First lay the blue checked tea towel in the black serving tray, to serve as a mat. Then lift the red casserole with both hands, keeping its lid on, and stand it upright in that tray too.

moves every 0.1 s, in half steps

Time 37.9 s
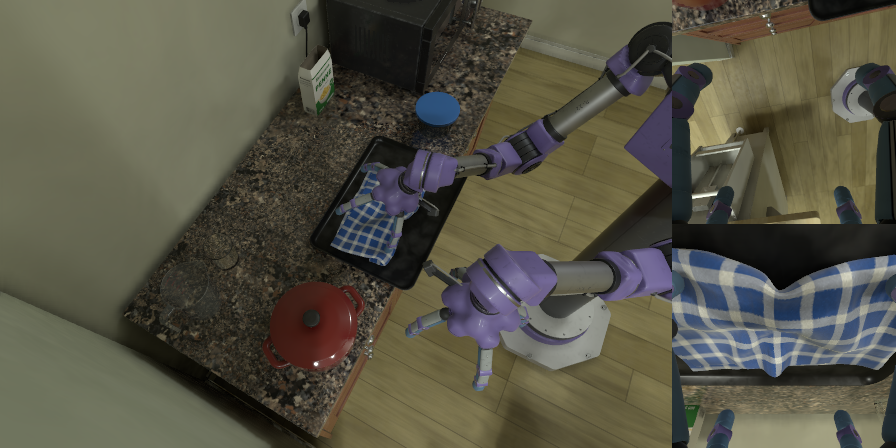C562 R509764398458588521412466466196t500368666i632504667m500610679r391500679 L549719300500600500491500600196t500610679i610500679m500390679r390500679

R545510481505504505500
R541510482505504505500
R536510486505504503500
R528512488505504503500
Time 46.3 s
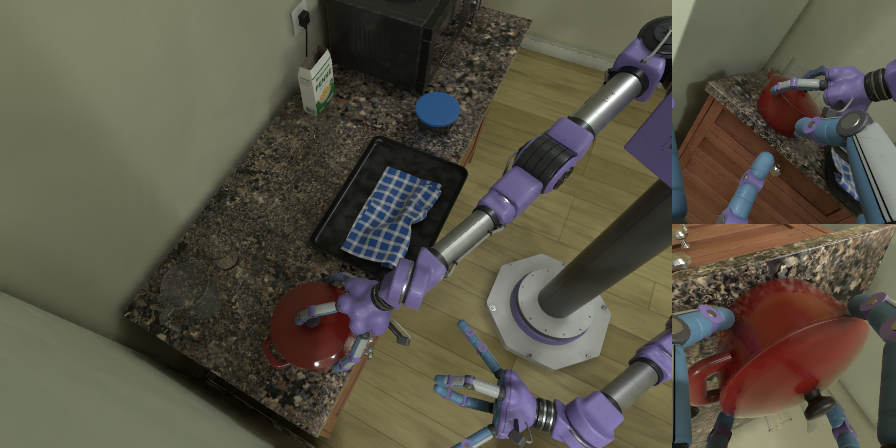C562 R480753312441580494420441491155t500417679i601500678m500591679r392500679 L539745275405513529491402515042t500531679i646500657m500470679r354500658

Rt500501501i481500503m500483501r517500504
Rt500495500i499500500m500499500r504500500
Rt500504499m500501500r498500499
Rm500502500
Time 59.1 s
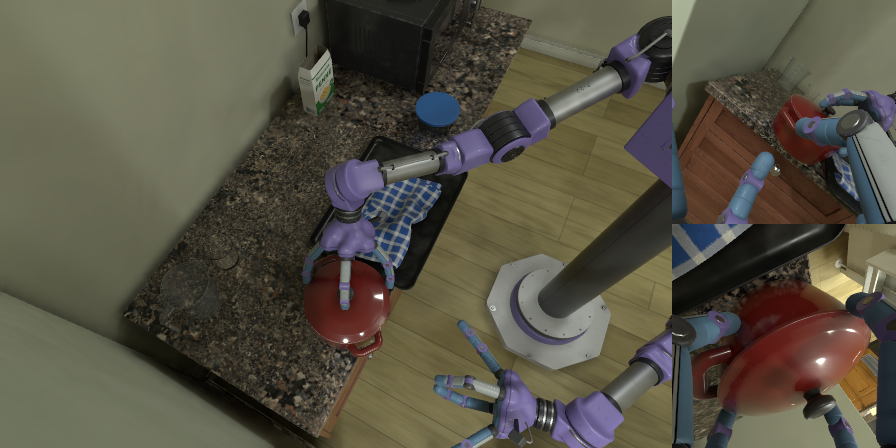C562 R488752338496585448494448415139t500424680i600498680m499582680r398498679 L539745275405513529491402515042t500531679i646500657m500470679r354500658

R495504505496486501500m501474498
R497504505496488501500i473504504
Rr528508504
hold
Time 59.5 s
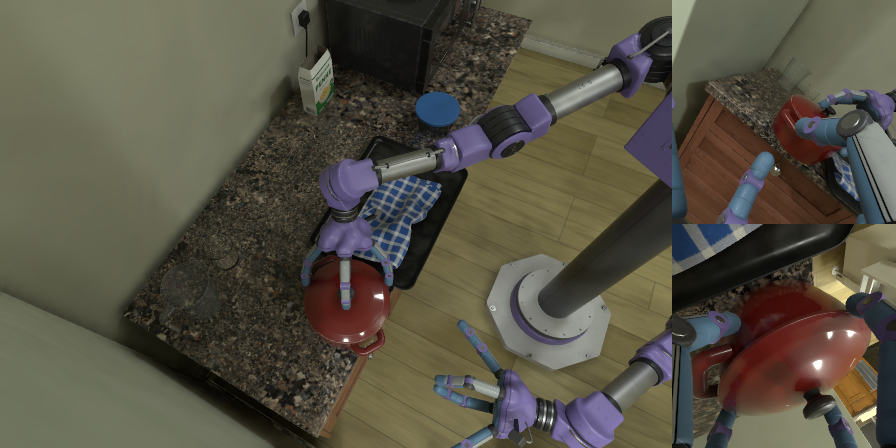C562 R488752338499585448499448415139t500424680i600498680m499583680r398498679 L539745275405513529491402515042t500531679i646500657m500470679r354500658

hold
Rt500501500i481504505m501477499r524504504
Rt500491501i498503501m501489502r502504501
Rt500480502i520502495m501507503r484504496
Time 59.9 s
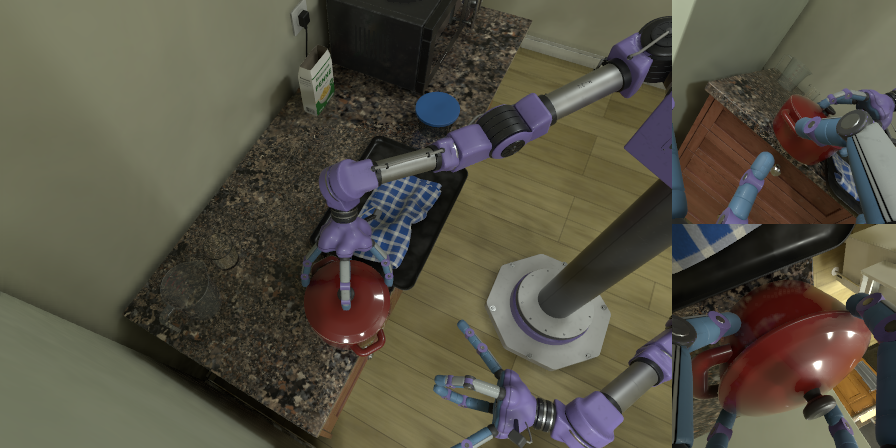C562 R488752338500585448499448415141t500423680i601499680m499584680r397498679 L539745275405513529491402515042t500531679i646500657m500470679r354500658

Rt500471500i537501484m501517501r461502482
Rt500474497i540500480m501523498r462500480
Rt500486497i521500487m500519497r477498486
R499498498i513500489r488499491
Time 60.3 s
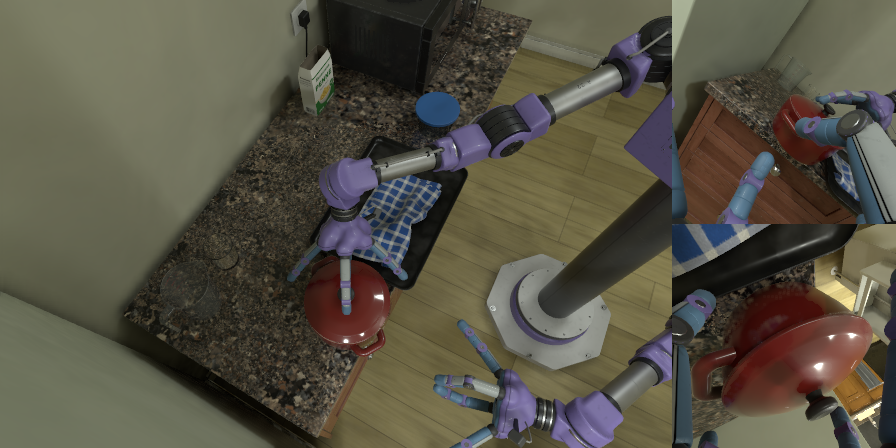C562 R488752338500584447500447416194t500392679i639500663m500605680r360500662 L539745275405513530491402515042t500531679i646500657m500470679r354500658

Rt500498499i507500494 L500500500
Rt500499500
R499490502t500515500m500488500 L498500501
R498470509t500514500 L495498504501502502500
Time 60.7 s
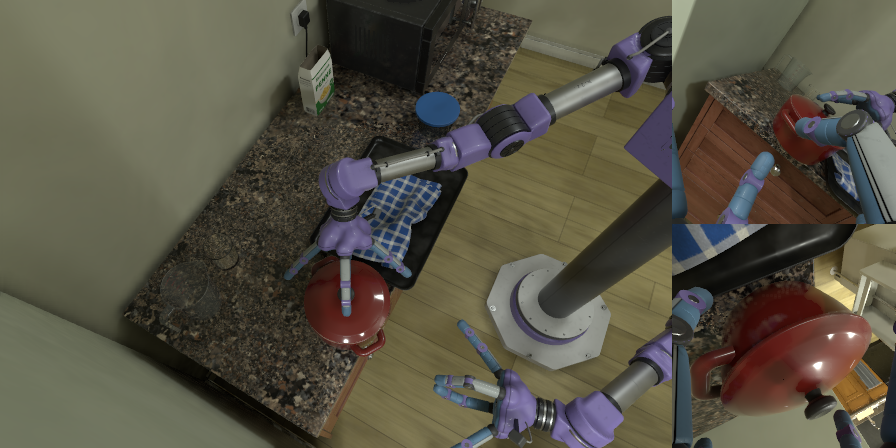C562 R488751338500584446500446416194t500393679i646500657m500607679r355500658 L539745275405513529491402515042t500531679i646500657m500470679r354500658

R500444515499500498500m500489500 L490498507
R500420521499502496500t500505499m500490499 L486498508500502500500
R499414527497508490500t500504500m500489500 L482498509
R500424531495518481500t500505500m500489500 L482498509500502500500
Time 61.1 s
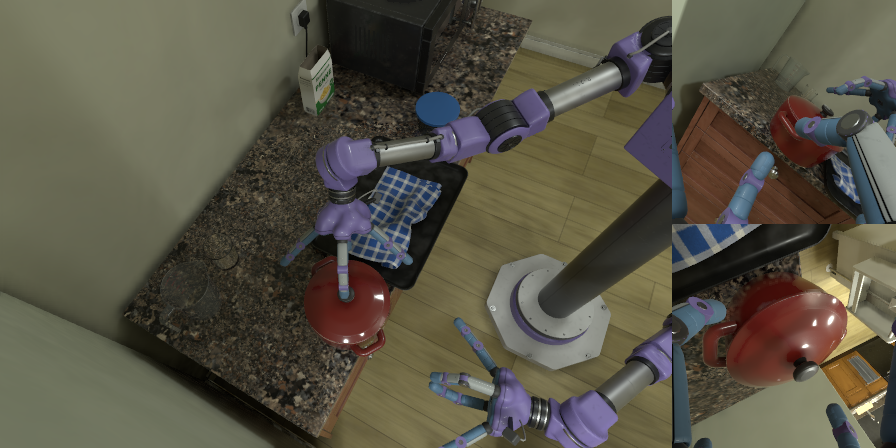C562 R488737342501584445496445416164t500407679i646500657m500591679r354500658 L536744277406512531492401515042t500531679i646500657m500470679r354500658

R502444531492526471500t500506500m500488500 L482496509500502500500
R501464527490532465500t500508500m500488500 L483496507500502500500
R503482524489536461500t500508500m500488500 L484498509500502500500
R502494520487538460500t500508500m500488500 L482498509500502500500
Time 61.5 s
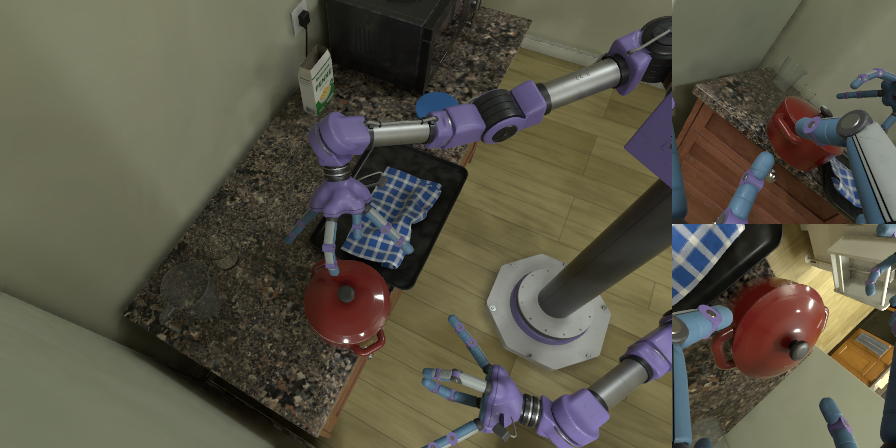C562 R488728348507579439465445424142t500416679i646500657m500577679r354500658 L532744279406512532493401515042t500531679i646500657m500470679r354500658

R502502520486538458500t500508500m500488500 L482496509500502500500
R501506518488538458500t500508500m500488500 L482496509499502498500
R499506517488538458500t500508500m500488500 L482498509499502498500
R497504513488536458500t500508500m500488500 L482498509500502500500
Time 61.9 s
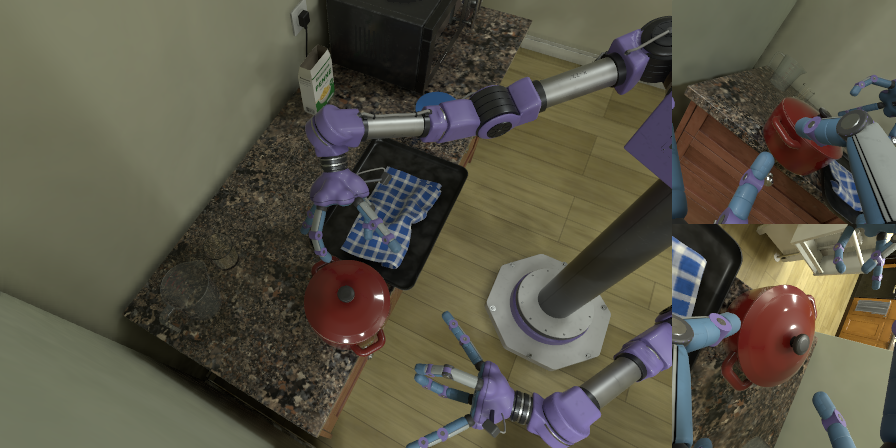C562 R489728351511570430430455444118t500425679i646500657m500563679r354500658 L528743281407513534492401515042t500531679i646500657m500470679r354500658

R496506516490536457500t500511500m500488500 L484498509500502500500
R496506516490536457500t500512500m500488500 L484498511500502500500
R496508516490536455500t500512500m500488500 L482496511500502500500
R494508514490534455500t500512500m500488500 L482498511
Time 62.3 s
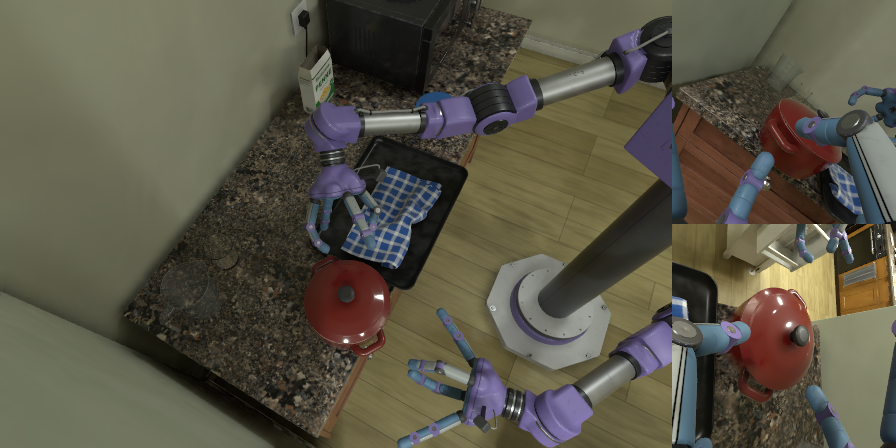C562 R488729354512561422407479469091t500439679i646500657m500549679r354500658 L525742283407512536493401515042t500531679i646500657m500470679r354500658

R493508512490534455500t500512500m500487500 L482496509500502500500
R493506512490534455500t500512500m500488500 L484496509
R492508515491534455500t500512500m500494500 L484494509499502498500
R492510515491532455500t500512500m500495500 L484498509499502498500
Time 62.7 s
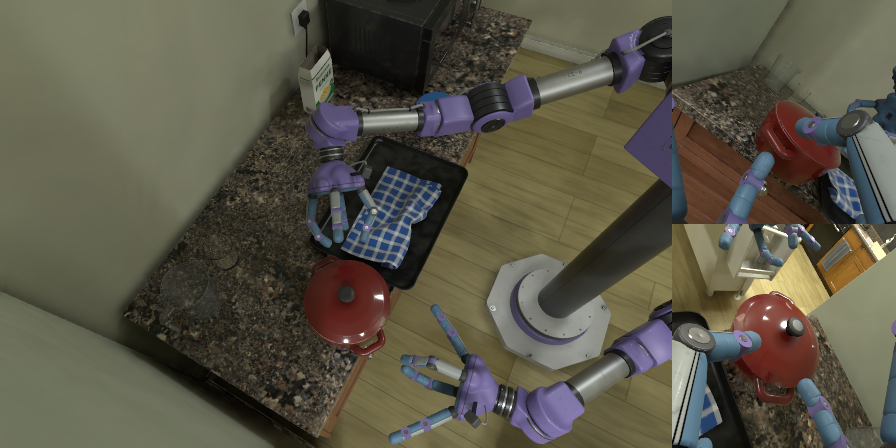C562 R486730357510552415401510494063t500454679i646500657m500536679r354500658 L521742285408513537492401515042t500531679i646500657m500470679r354500658

R489510513490532455500t500512500 L482496509500502500500
R487512514490532455500t500501499m500494498 L482500511500502500500
R487510514490532455500t500505497i497500503m500488495r504500504 L484502511
R487512514489530453500t500502499i499500500m500497498r500501500 L486506508
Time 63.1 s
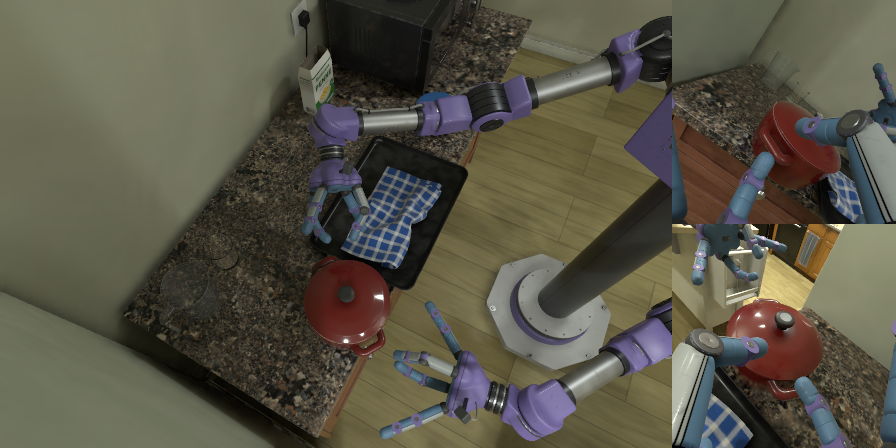C562 R483732360506543410411543515049t500462678i646500658m500530677r355500658 L517742287409513538492401515042t500531679i646500657m500470679r354500658

R487512514487530454500t500510498i497500502m500491497r504500504 L486510508500502500500
R485514514487530454500t500513496i494500505m500487494r505500504 L488516508
R485514514488530456500t500514494i492500506m500483491r508500506 L491518507
R483516515488528456500t500496503i503500497m500511504r496500496 L495518504
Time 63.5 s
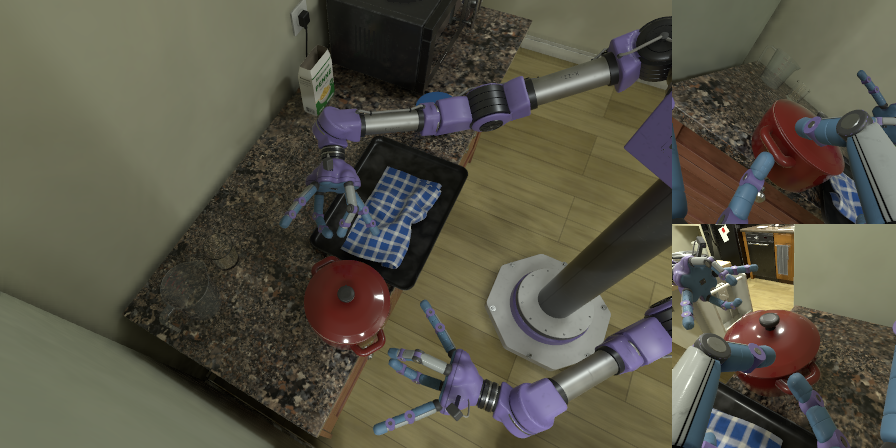C562 R480734362498534406436572527021t500476674i640500662m500516671r361500663 L515744289409513539493401515042t500531679i646500657m500470679r354500658

R483520515487528454500i506500495r493500494 L497520503499500498500
R481524514485528454500 L497520503
R483530513486528458500 L497520503
R484536511487526462500 L496518501
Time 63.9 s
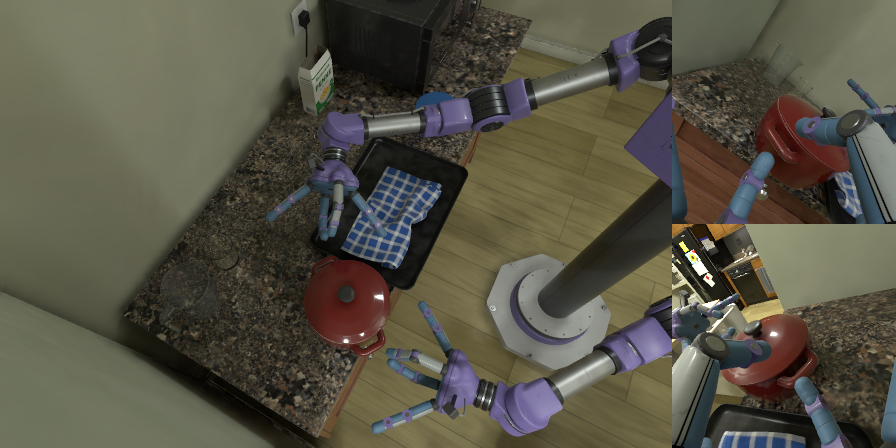C562 R476739365489526404469591529046t500467679i646500657m500533678r354500658 L514749289409514539492402516042t500531679i646500657m500470679r354500658

R489542505489520470500 L497516503
R493546498495512481500 L499514502
R498546492498506492500 L499510502
R500536492499502498500 L500508500
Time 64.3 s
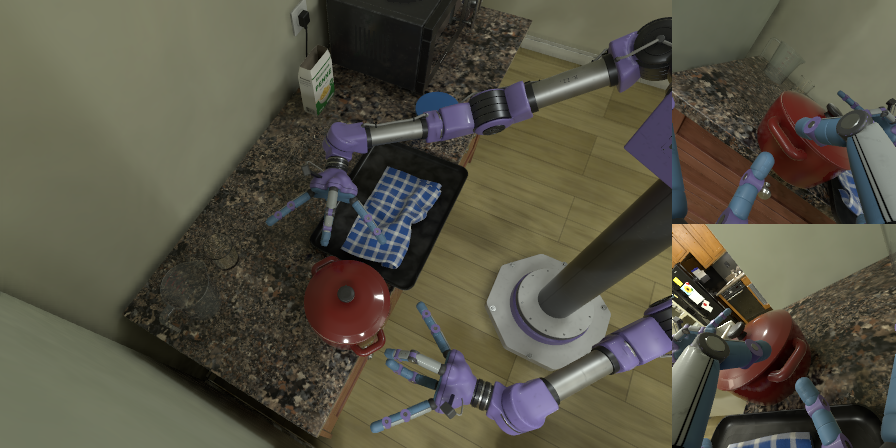C562 R474748365484524404486596526047t500467679i646500657m500533679r354500658 L514751290409514539492402516042t500531679i646500657m500470679r354500658

R501524496 L498506501
R499510498
L500500500
hold
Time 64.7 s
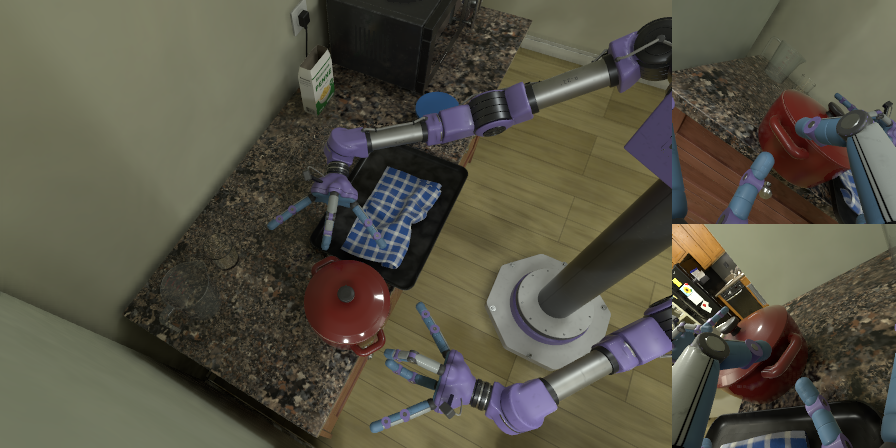C562 R474751365483524404487596526047t500467679i646500657m500533679r354500658 L513752290409514539492402516042t500531679i646500657m500470679r354500658

hold
R497508482499502502500 L491508505502502499500
R495516466499504502500 L482514509502504499500
R496518455 L473514516
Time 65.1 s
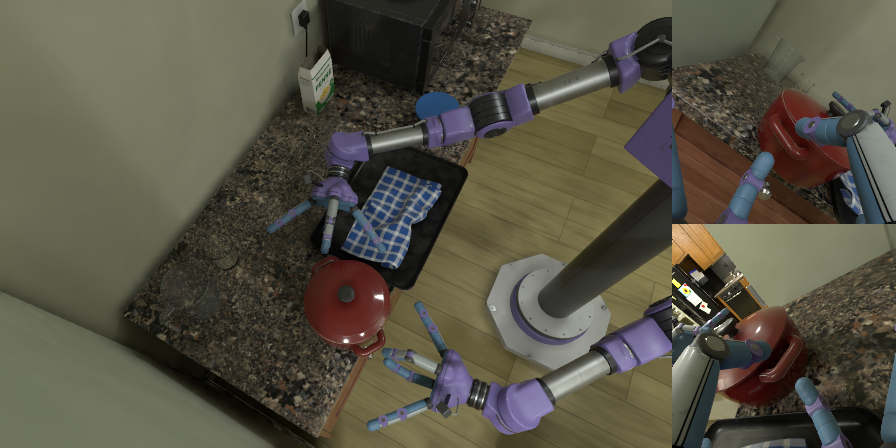C562 R474753361482523404486596526047t500467679i646500657m500533679r354500658 L512754291410514541492401515042t500531679i646500657m500470679r354500658

R499510459 L471512523499502498500
R504506462 L470506527
R503504466 L473504522
R503502474 L480502516
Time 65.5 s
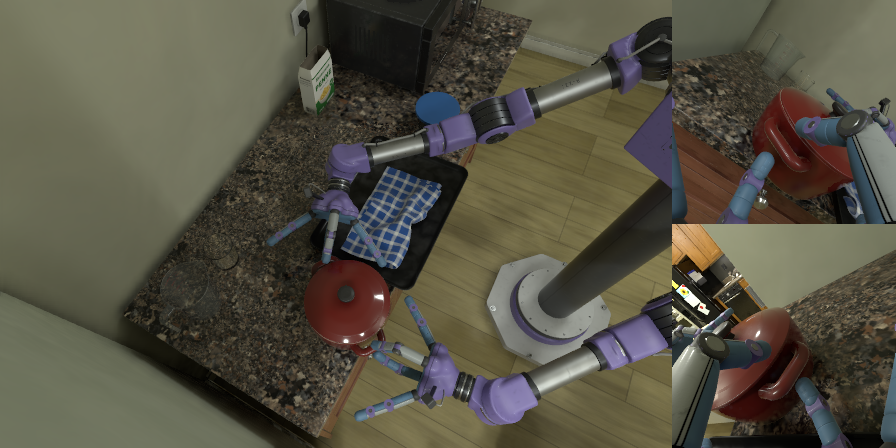C562 R474755353482523404486596526047t500467679i646500657m500533679r354500658 L506755296410514542492401515042t500531679i646500657m500470679r354500658

R501500481 L486500510
L493500504
hold
hold
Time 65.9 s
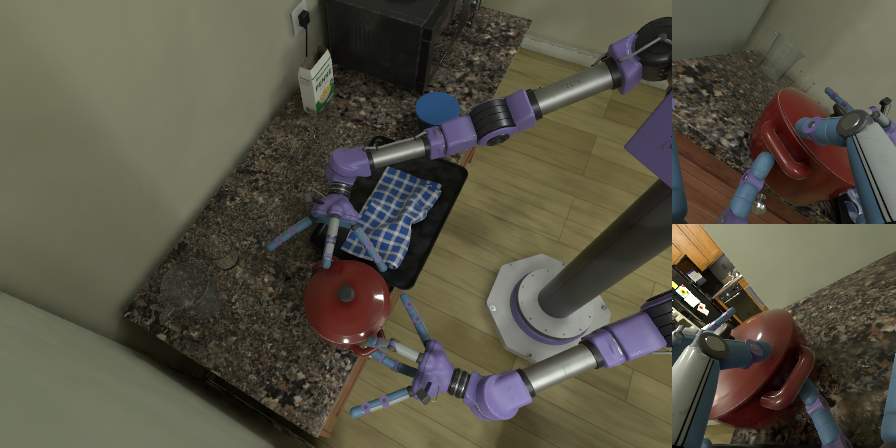C562 R474755351481523404486596526047t500467679i646500657m500533679r354500658 L504755297410514541491402515042t500531679i646500657m500470679r354500658

hold
R499500496t500505500m500496500 L497500503t500495500m500505500
R500500494 L495500505
R500500492t500505500m500496500 L493500506t500495500m500505500
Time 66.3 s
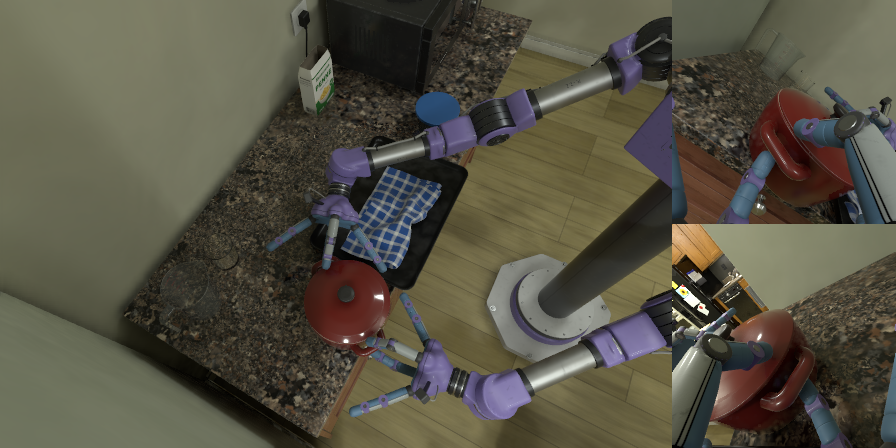C562 R474755350481523404486596526041t500470679i646500657m500531679r354500658 L503756298410514541491402515036t500527679i646500657m500472679r354500658

R500500494t500505500m500495500 L495500504t500495500m500506500
R500498494t500505500 L494498502t500495500m500506500
Rt500505500m500495500 L497498503t500495500m500506500
R503498495t500505500m499495500 L499494502t500495500m500501499
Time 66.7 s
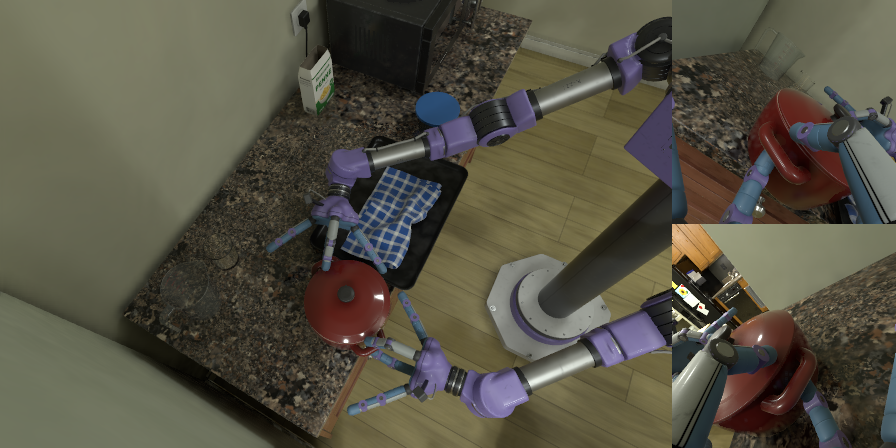C562 R474755349481523405486596526032t500476679i646500657m502528679r354500658 L502756298410514541491402515026t500522679i646500657m500476680r354500658

R501494496t500505500m498494500 Lt500495500
R501492498t500505500m498494500 L499492498t500495500
R501492498t500505500m498496499 L499492498t500495500
R503490495498500501500t500505500m498497498 L500492500t500495500
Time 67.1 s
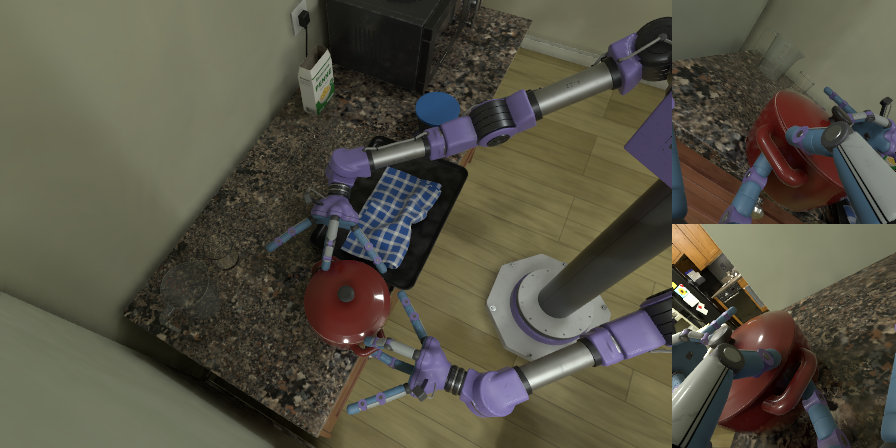C562 R474754350481524405486595526026t500482679i646500657m502527681r354500658 L502754298410514541491402515024t500516679i646500657m499473681r354500658

R501488496t500505500 L502490499t500495500
R501484496t500506500 L502486499t500495500
R501482496t500506500 L499482498t500495500
R501478496t500506499m498493497 L499480498t500495500m501507497
